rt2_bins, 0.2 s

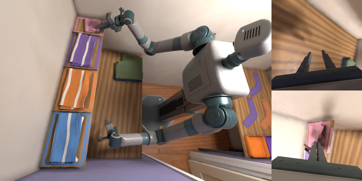R 732 -438 420, 80 -13 -58, -59 2 -81, 4. L 625 231 127, 25 -47 -85, 32 -79 53, 46. Base. Camera 584 338 1202, -16 -35 -92, -98 -1 17

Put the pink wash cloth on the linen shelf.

0 125 127 128 128 128 128 242 128 128 128 128 128 128 164 128 128 128
